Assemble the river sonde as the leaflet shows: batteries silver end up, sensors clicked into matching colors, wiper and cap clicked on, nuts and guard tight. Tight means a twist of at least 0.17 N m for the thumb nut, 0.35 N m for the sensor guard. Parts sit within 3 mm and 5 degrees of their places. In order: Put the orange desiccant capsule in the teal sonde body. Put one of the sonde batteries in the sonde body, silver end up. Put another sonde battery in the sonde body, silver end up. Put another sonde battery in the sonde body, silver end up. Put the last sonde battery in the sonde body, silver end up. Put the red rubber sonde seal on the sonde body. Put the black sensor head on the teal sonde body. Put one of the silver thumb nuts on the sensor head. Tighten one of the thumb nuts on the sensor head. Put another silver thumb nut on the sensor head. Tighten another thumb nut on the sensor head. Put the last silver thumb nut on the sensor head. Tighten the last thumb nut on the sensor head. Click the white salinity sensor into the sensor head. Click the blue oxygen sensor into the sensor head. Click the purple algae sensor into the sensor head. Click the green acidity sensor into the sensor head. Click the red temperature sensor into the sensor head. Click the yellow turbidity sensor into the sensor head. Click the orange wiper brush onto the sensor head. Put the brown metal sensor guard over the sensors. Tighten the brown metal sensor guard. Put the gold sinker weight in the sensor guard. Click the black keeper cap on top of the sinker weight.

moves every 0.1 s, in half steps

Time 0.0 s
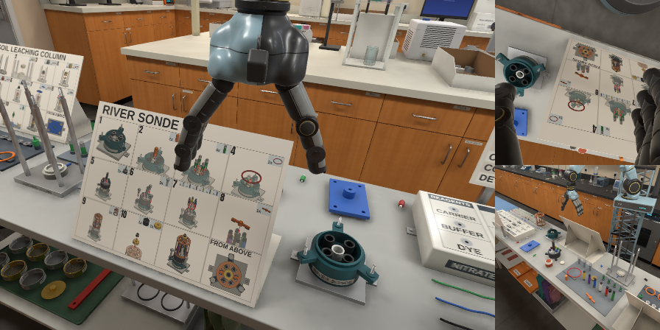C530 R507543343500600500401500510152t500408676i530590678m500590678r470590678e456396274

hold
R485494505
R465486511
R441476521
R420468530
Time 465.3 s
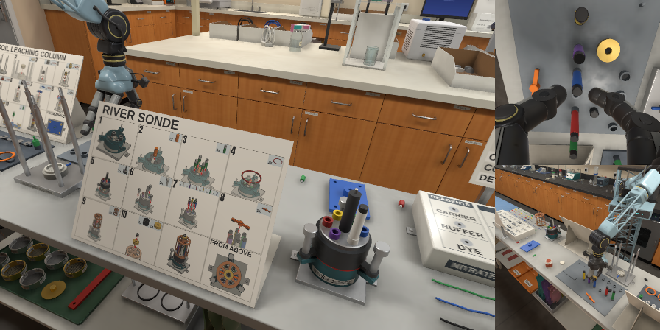C530 R411589466500600500464500407027t500474676i530625657m500524678r470622659e363451386

R502524501
R500516500
R498508499
hold
R500500500
hold
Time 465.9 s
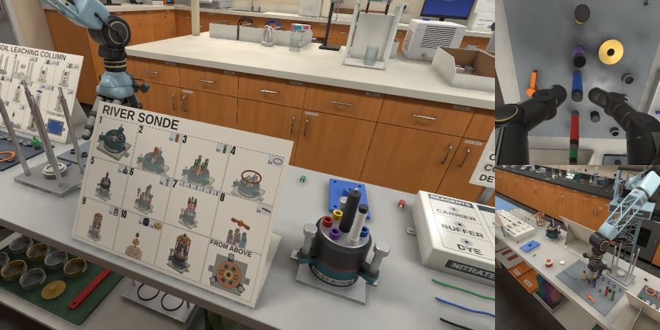C530 R411592466500600500464500407027t500474676i530625657m500524678r470622659e363453387

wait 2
Rt500504500m500497500r500502498
Rt500505500m500496500
Rt500505500m500496500
Rt500505500m500496500r500503497
Rt500505500m500496500
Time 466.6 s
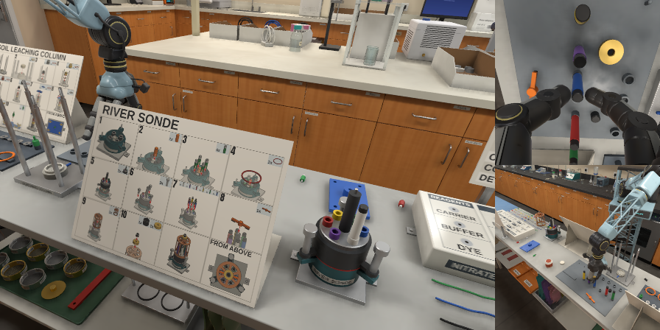C530 R411592466500600500464500407016t500480676i530625657m500519678r470621660e363453387

Rt500505500m500496500
Rt500505500m500496500
Rt500503499i500499501m500496499
Rt500508496i500495505m500486494r500501499
Rt500514493i500493506m500476489r500497503
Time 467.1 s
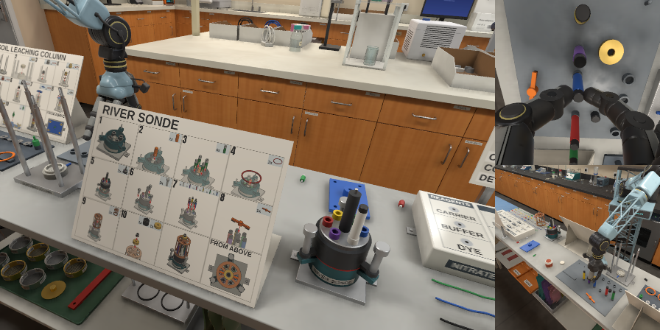C530 R411592466500600500464500407011t500483676i530624658m500517678r470620661e363453387

Rt500516493i500493506m500475488r500493505
Rt500516493i500492506m500475489r500492506
Ri500492506r500492506
Ri500492506r500492505
Ri500492505r500495503
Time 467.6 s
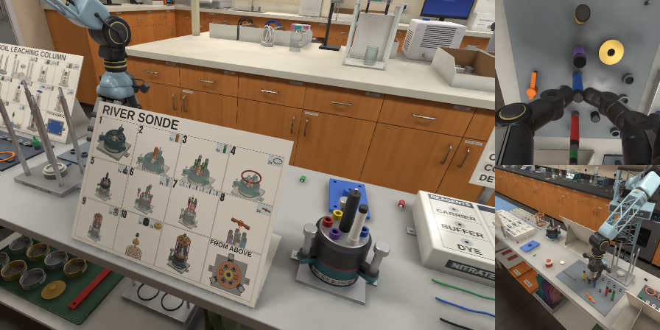C530 R411592466500600500464500407009t500484675i530610668m500516677r470607670e363453387

R500496500i500492505r500497502
R500492500r500495503
R500486500i500494503r500495503
R500480500r500498501
R500464500i500496502r500498501
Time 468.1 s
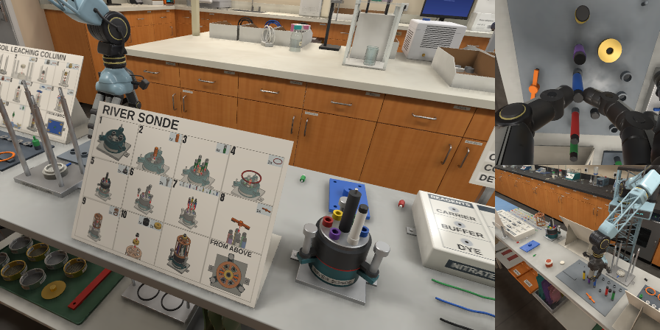C530 R411589466500600500464500407009t500484675i530600674m500516677r470603673e363451386

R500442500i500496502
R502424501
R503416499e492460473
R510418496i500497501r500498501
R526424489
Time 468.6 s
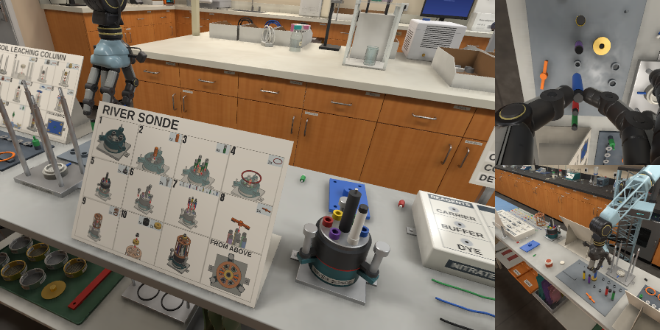C530 R412569465500600501464500407009t500484675i530596676m500516677r470601674e362441380

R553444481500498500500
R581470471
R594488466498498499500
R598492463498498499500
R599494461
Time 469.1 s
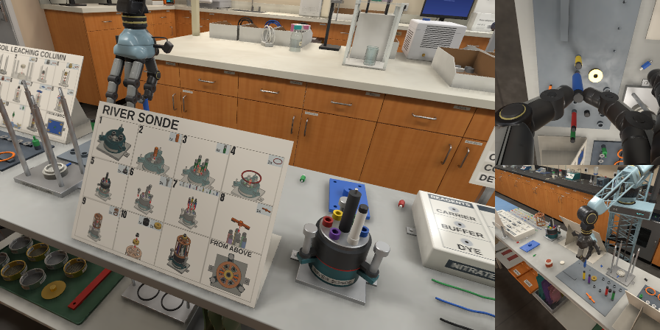C530 R434562457500600500466500406009t500484675i530595676m500516677r470600675e372434379

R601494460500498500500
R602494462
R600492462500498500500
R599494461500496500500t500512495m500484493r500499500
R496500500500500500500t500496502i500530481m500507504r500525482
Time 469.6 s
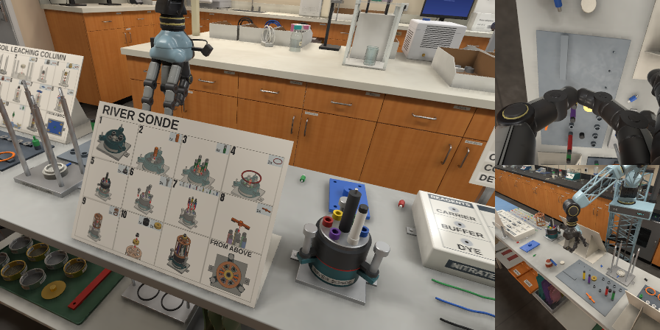C530 R459561447500600500468500405000t500489673i530596676m500507674r470600674e388430379

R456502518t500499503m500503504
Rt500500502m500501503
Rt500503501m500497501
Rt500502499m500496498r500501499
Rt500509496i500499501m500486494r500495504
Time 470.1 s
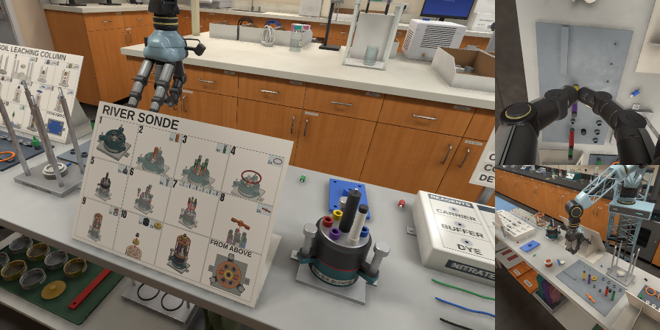C530 R453561450500600500467500406000t500488676i530623659m500509678r470624657e385431379

Rt500515493i500495504m500477489r500493506
R503502499t500516492i500493506m500475487r500493505
R516510492502504505500t500510495i500496503m500484491r500498502
R530520486504510512500t500496499i500503498m500501498r500504497
R552532478506516522500t500486501i500505496m500514501r500507494
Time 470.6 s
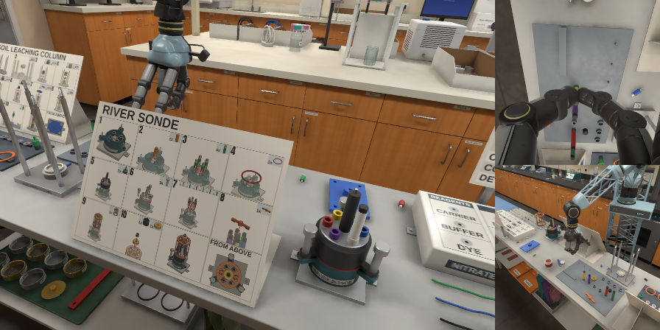C530 R455563449496600502464500407000t500489675i530616664m500508677r470619662e389431380

R566542471510520528500t500485501i500506495m500516501
R572546467512522529500i500505496
R573544465514522530500i500504496
R573546465514522530500
R573548465516522528500i500503497r500501500e617528499
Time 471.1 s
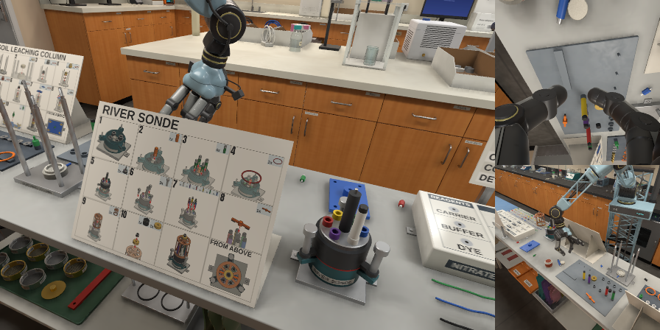C530 R474576441471594516446497416026t500474676i530621660m500524678r470624657e417434382

R572548467516524528500i500504496
R570548466517524527500
R572548467519522527500i500505496
R570548466520522526500i500503497
R562550470519520523500
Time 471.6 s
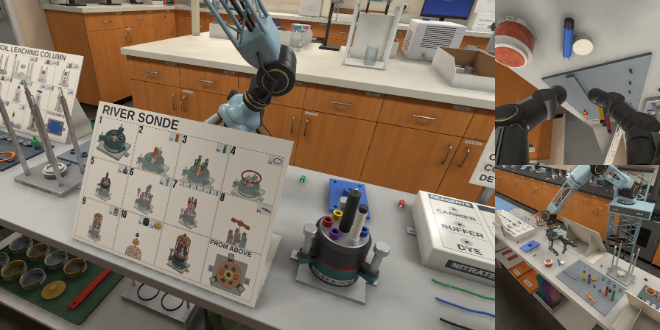C530 R491588433456582536431494428026t500474676i530624657m500524678r470625657e447444379

R550554473516516518500
R533554483512512512500e563552494
R516552492508508508500
R503548499
R500542500
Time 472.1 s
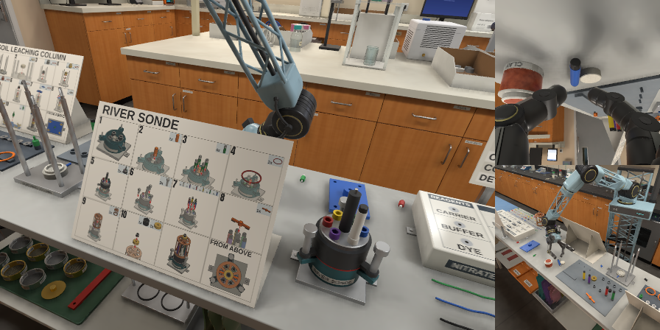C530 R497602430452575546426494433026t500474676i530624657m500524678r470625657e463457378

R499532502
R497524501
R497512501
hold
hold
hold
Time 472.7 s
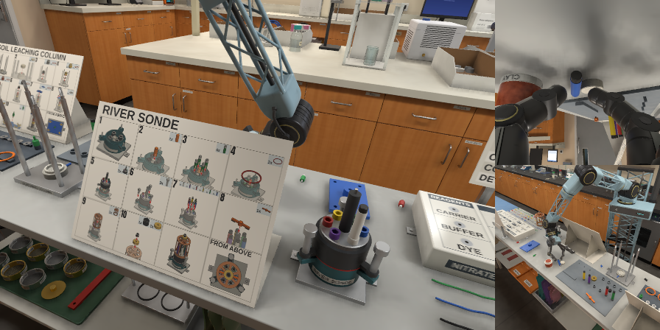C530 R497606431452575546426494433026t500474676i530624657m500524678r470625657e464461379

R503504499
R504508500
R503510499
R502510501
R500508500
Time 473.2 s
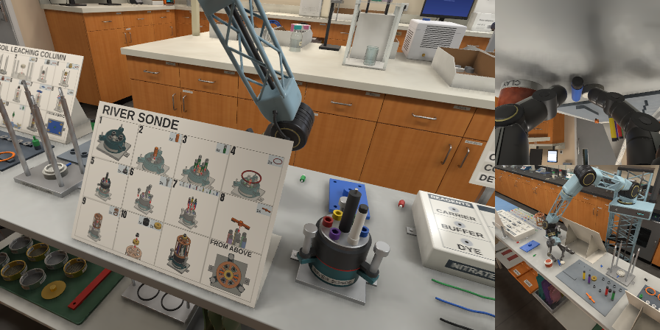C530 R497608431452575546426494433026t500474676i530624657m500524678r470625657e465462379

R500508500
R500506500
R500504500
R500500500
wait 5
R501502498t500501500
Rt500504500m500496500
Rm500493500
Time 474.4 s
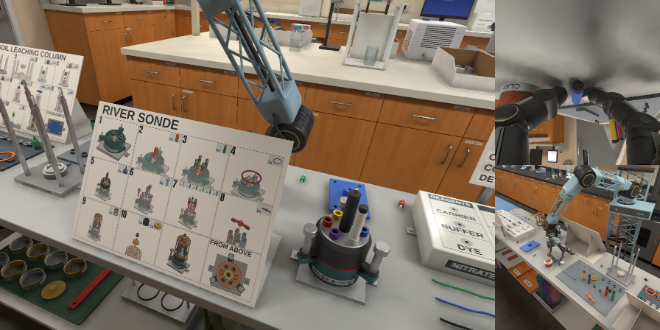C530 R497609430453575546426494433024t500475676i530624657m500523678r470625657e466463379

R500502500t500504500m500496500
Rt500504500m500496500
Rt500504500m500496500
Rt500504500
Rt500502499i500499501m500498499
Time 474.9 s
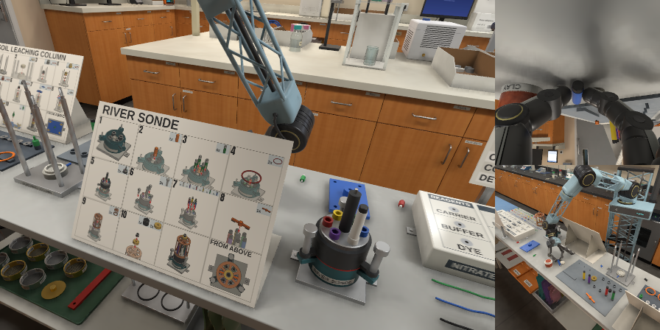C530 R498609430453575546426494433012t500481676i530624657m500516678r470625657e466463379

Rt500505499i500495505m500493498r500497503
Rt500505498i500493506m500492497r500493506
Ri500493506r500492507
Rt500505499i500492506r500492506
Rt500503499i500492506m500497499r500492506
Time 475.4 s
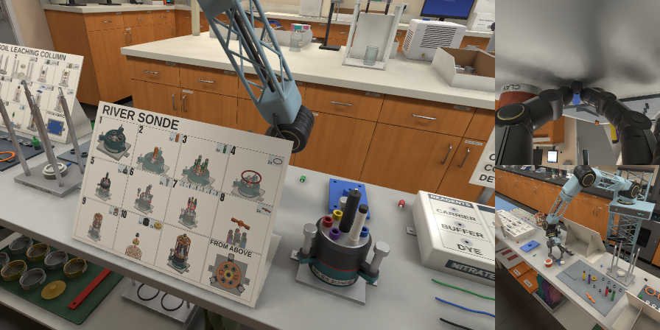C530 R497609430453575546426494433008t500482675i530616664m500513677r470617664e466463379

Ri500492506
Ri500493504r500493504
Ri500497502r500496503
Ri500498501m500495498r500496503
Rt500504498i500494503m500493497r500495503
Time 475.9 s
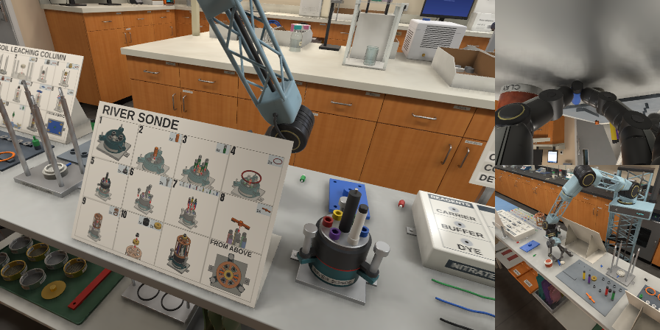C530 R497609430452575546426494433008t500483675i530610669m500514677r470609670e466463379

R500498500t500505498i500494504m500492497r500497501
Ri500492505r500498501
R499496502i500492505r500496502
R499494502i500495503r500494503
Ri500496502
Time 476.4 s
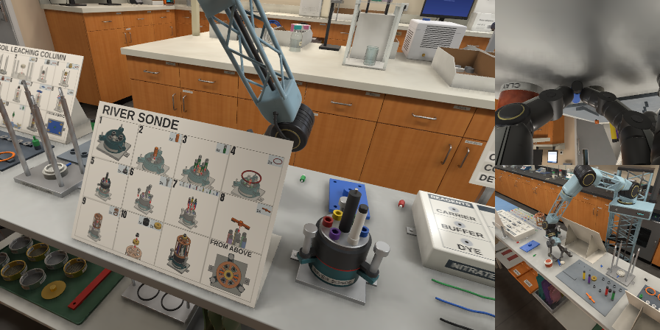C530 R497608430452575545426493433007t500483675i530604673m500513677r470601673e465463379

Ri500497501r500496502
Rt500504499i500497501m500495498r500496502
Ri500497501r500497501
Ri500495502m500494498
Rt500505498i500494503m500493497r500499500
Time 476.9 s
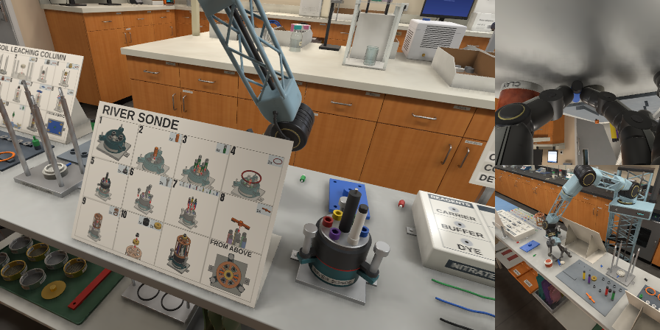C530 R497608431452575546426494433007t500483675i530600674m500513677r470596676e465463379

hold
Rt500502500i500497502m500498500r500501500
R503502499i500501499r500505498
R504502495i500504498r500507497
R508502492t500502500i500505497m500497500r500506496
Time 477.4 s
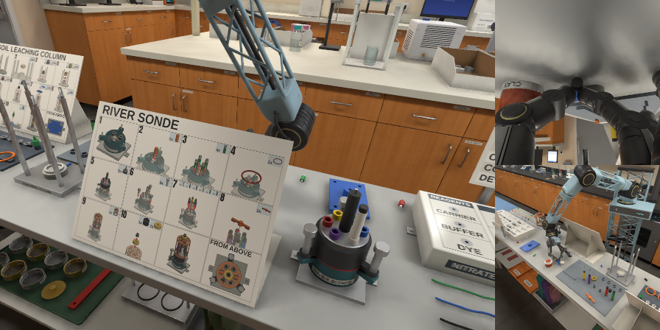C530 R498608430452575546426494433000t500486675i530600674m500510676r470600674e466463379

R509502489m500497499r500505497
R512502488i500503498m500496499
R510502487t500503499i500502499r500503499
R509502489
R509502489
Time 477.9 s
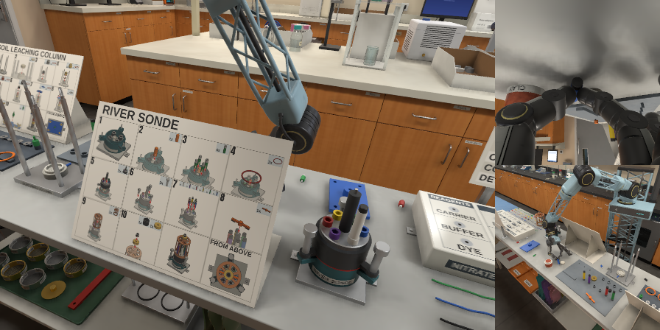C530 R500608428452575546426494433000t500486675i530605671m500509677r470606671e467463377

R511502489m500496498
R512502488
R509502489
R508504490
R508504492
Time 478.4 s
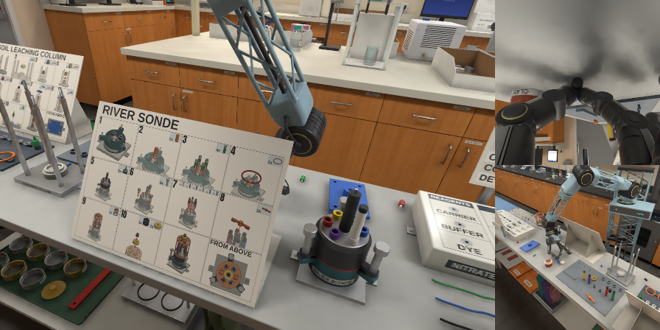C530 R503608425452575546426494433000t500486675i530605671m500509676r470606671e469463376

R505506493
R504506495
hold
R501508498
hold
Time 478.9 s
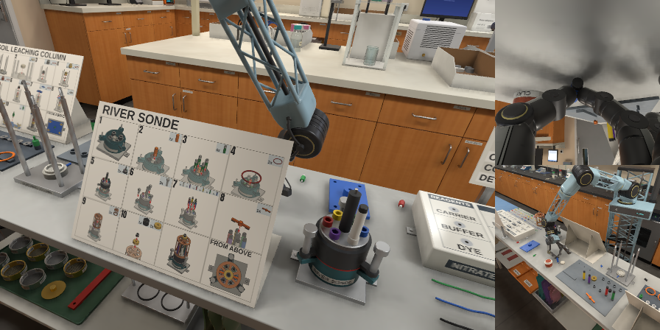C530 R504608424452575546426494433000t500487675i530605671m500509676r470606671e470463376

R498506499
hold
Rt500502500
R498504499t500501500m500498500
R498500499t500500499m500501500
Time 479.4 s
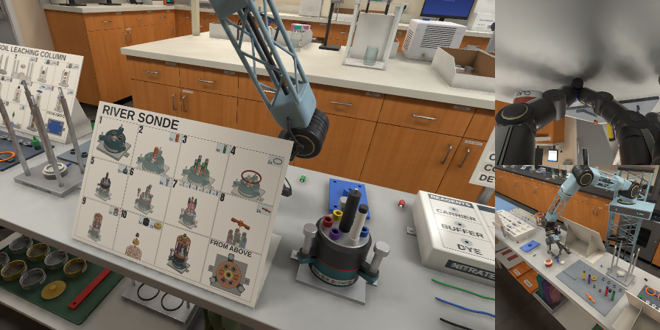C530 R504608424453575546426494433000t500486675i530605671m500509676r470606671e470463376

R497492501497500497500t500499500
R497484501494500493500m500501500
R494478504486500486500t500498500i500501499m500502500r500501499
R492480503480500481500t500494501i500510494m500507501r500510494
R493482506478500476500t500490501i500513491m500511501r500514490e416468535
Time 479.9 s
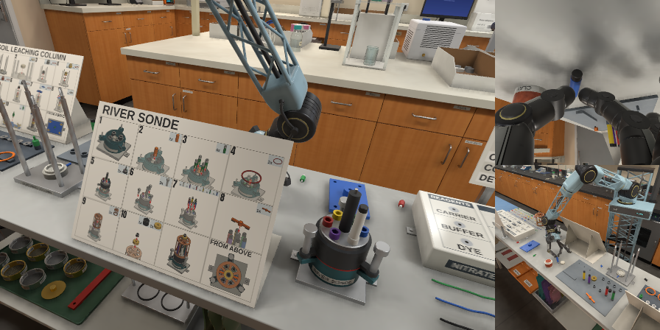C530 R503605424460583539425495434005t500484675i530608669m500513677r470609669e462457378

R493484506476500475500t500488501i500514490m500513501r500512491
R493482506476500475500t500487501i500510492m500513501r500508493
R493482506474500474500t500490500m500510501
R493484506474500474500i500503497r500505496
R492486508476500475500r500505496
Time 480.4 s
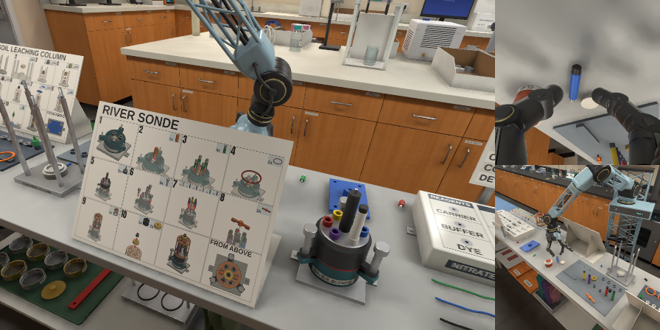C530 R502601425479596520425498434037t500469676i530623658m500529678r470620661e439452387

R493486506476500475500r500505496
R494486504474500474500i500501499
R493488506479500478500
R493492506484500482500
R499494502
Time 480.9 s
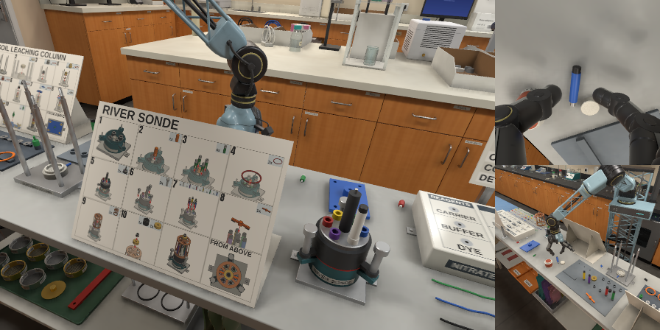C530 R501597426498600502424500435039t500467676i530624657m500530678r470625657e419455393

R500498500495500496500
hold
hold
R498500499
hold
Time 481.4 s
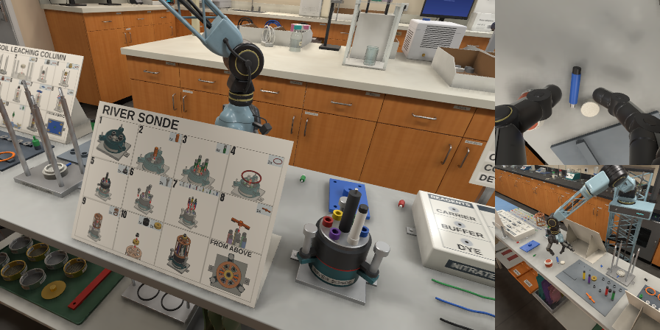C530 R501597426500600500424500435039t500467676i530624657m500530678r470625657e417456394

hold
hold
R500502500
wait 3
Rt500499501m500502500
Rt500488504m500512503
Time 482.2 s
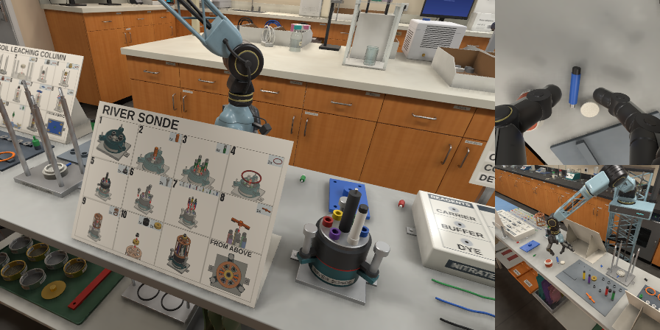C530 R501597426500600500424500435042t500467676i530624657m500531678r470625657e417456394

Rt500467506m500532505
Rt500455503m500543502
Rt500453496m500541497
Rt500469495m500530495
Rm500517496
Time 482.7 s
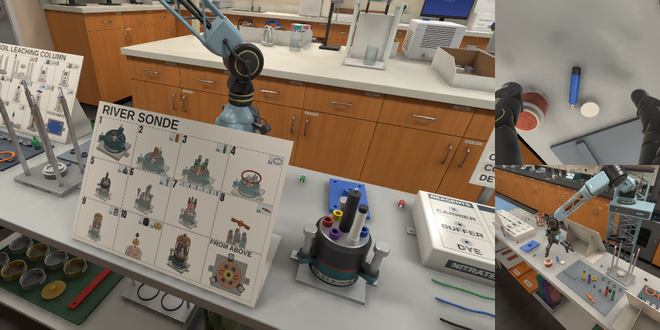C530 R501597426500600500424500435150t500413678i530624657m500586679r470625657e417456394

Rt500490497
Rt500495498
Rt500501499m500498500
Rt500506500m500494500
R501500498t500509500m500491500
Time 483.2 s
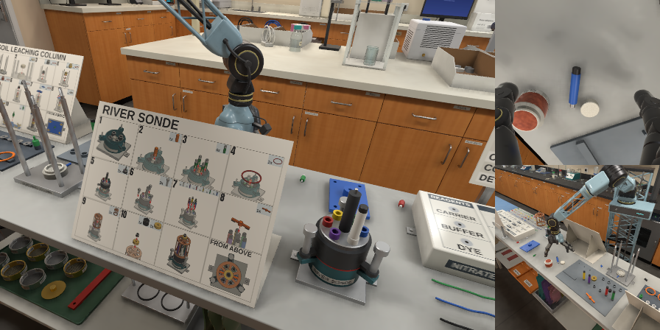C530 R501597426500600500424500435149t500412677i530624657m500585679r470625657e417456394

R501500498500502500500t500509499m500491499
Rt500509499m500491499
Rt500508499m500490500
R500500500500502500500t500507499m500490500
Rt500507500m500489500
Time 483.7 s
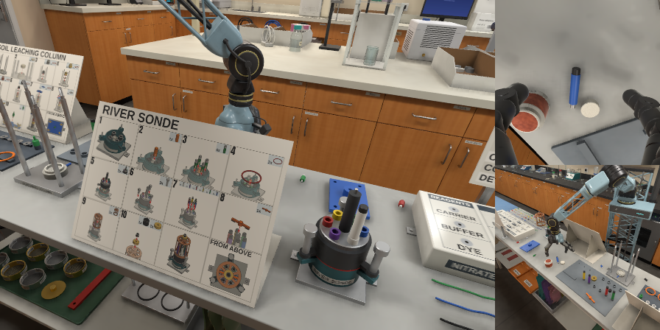C530 R501597426500600500423500436121t500425676i530624657m500569678r470625657e417456394

Rt500507500m500489500
Rt500507500m500489500
R500500500500502500500t500508500m500489500
R502502501t500508500m500489500
Rt500509500m500489499
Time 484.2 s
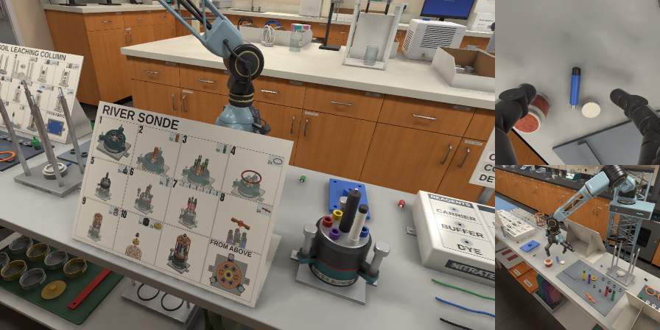C530 R501598426500600500423500437096t500434676i530624657m500554678r470625657e417456394

R503502499500502500500t500509500m500489494
Rt500509500m500489489
Rt500509500m500489485
Rt500509500m500490488
R500500500501502498500t500509497m500491494
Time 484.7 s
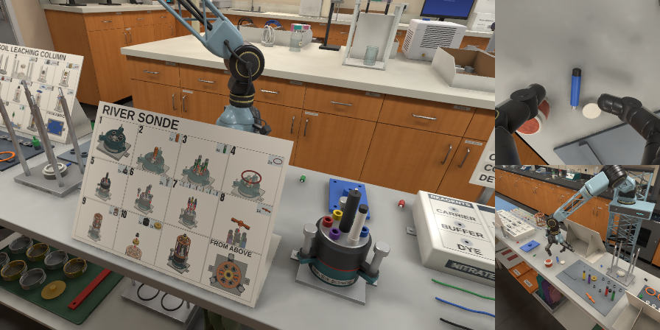C530 R502598426500600500422500437062t500448676i530624657m500533661r470625657e417456394

Rt500510492m500490498
R500504500500502500500t500511487m500494500
R502506501t500511485m500495500
R500510500500502500500t500510489
R500510500t500508494
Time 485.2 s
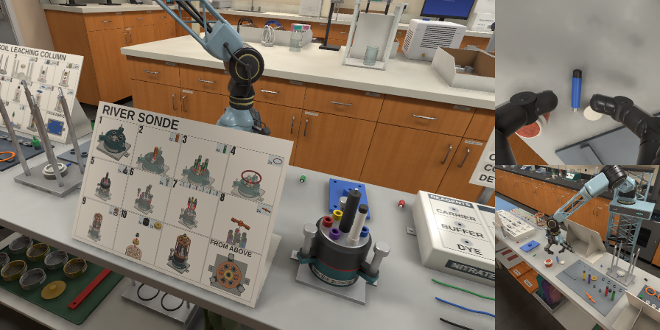C530 R502600426500600500421501439035t500466658i530624657m500524661r470625657e417457394

R500510500t500507498
R500510500t500506500
R500512500t500505501
R501512498
R501512498
